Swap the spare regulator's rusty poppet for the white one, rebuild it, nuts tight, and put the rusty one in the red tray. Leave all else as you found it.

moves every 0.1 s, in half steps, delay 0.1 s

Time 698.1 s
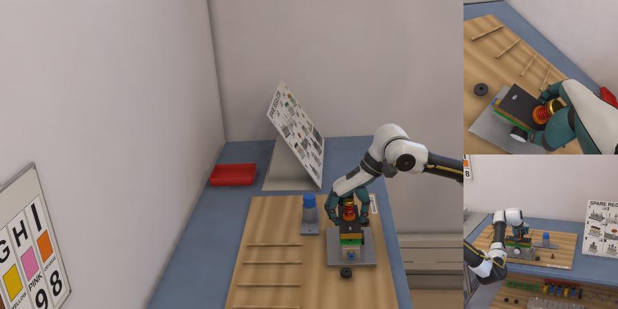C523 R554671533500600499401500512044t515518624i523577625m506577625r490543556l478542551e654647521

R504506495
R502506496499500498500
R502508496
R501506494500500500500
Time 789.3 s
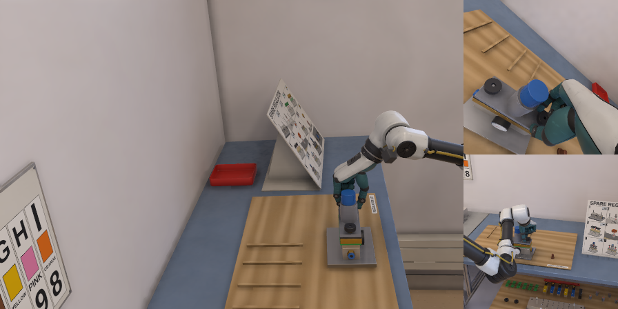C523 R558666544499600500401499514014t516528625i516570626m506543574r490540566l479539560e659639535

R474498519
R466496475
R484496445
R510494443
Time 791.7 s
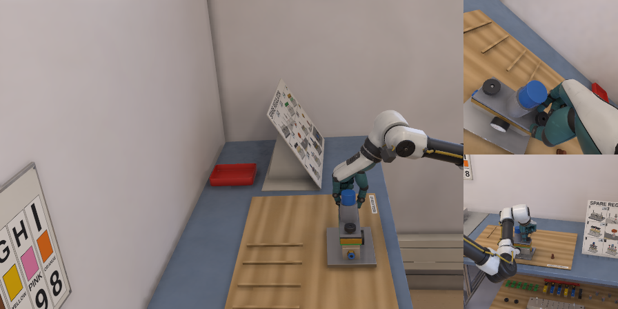C523 R557665546499600500401499514014t516528624i515571626m506543574r490540566l479539560e659639535

R474498519
R468496474
R488496444
R511496442
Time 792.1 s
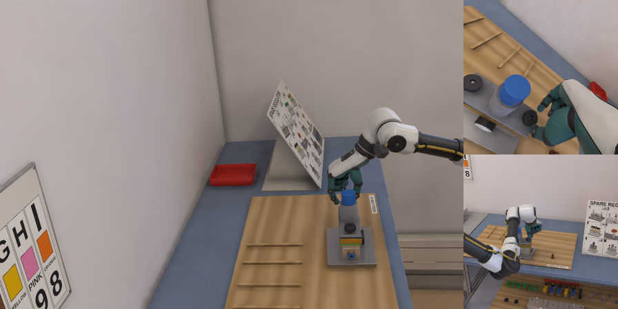C523 R553666547500600500401500514018t509522625i515566625m506543574r490540566l479539560e653640531

R528496474t508508499
R533496520
R517498550t500501500
R496500555
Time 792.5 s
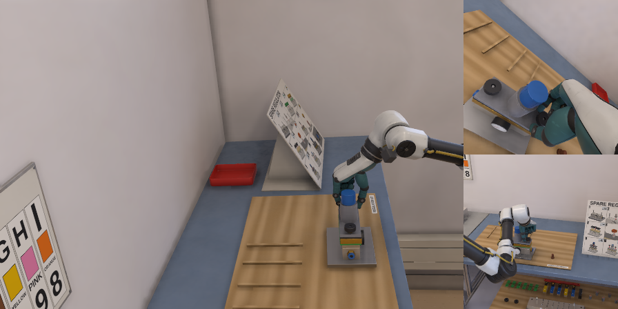C523 R558665544499600500401499514014t516528624i515571626m506543574r490540566l479539560e659639535

R492500536i500494499
R497496512
R502494499i500499500
hold
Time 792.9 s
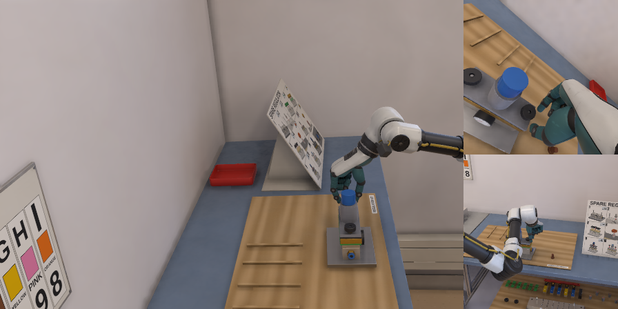C523 R557666551500600500401500514012t515527625i515566625m506543574r490540566l479539560e658637537

hold
hold
R483496480
R471496462
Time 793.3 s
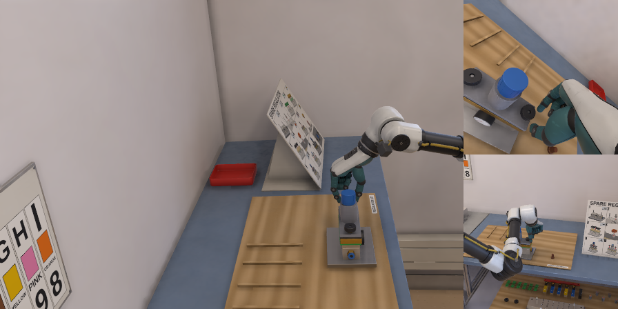C523 R556666551500600500401500514012t515527625i515566625m506543574r490540566l479539560e656637536

R485496446
R509496446
R528496477t508508499
R534496519t505506499
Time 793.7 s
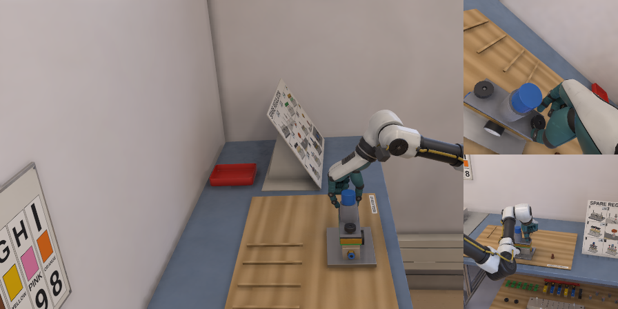C523 R555665542500600500401500514014t514525625i515566625m506543574r490540566l479539560e656641531

R517498550t501501500
R494500552
R474498519t499499500
R468496474
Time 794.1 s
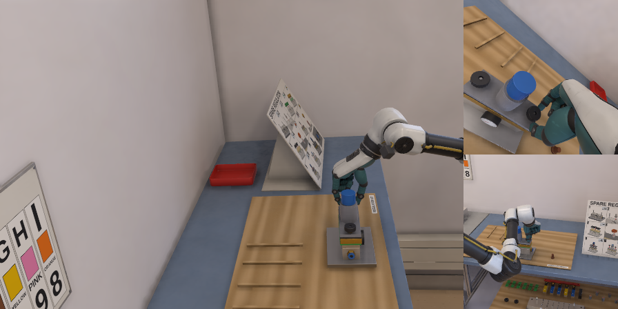C523 R556666550500600500401500514012t516528624i515567626m506543574r490540566l479539560e656638535

R485496444
R508496441
R528496474t509508500
R533498520
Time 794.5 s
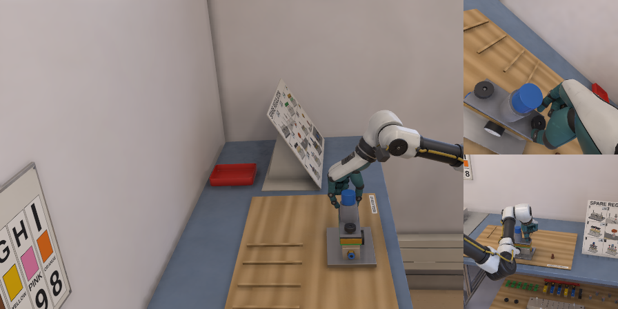C523 R555666542500600500401500514015t514525624i515566625m506543574r490540566l479539560e656641530

R517498550t501501500
R494498552t499499500
R475498516
R468496471
